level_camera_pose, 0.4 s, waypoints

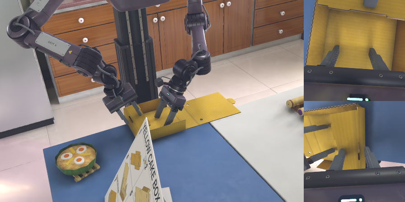R -139 710 1052, 32 94 12, -88 35 -34, 45. L -32 756 1080, -46 86 -21, -41 0 91, 69. Base. Camera 1534, -5 53 85, 100 9 0
R465677513532594512412535466045 L492689520454586479459500591069 B500500500

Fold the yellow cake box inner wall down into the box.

R466679513532594512412534467045 L492691521455587480459500591070
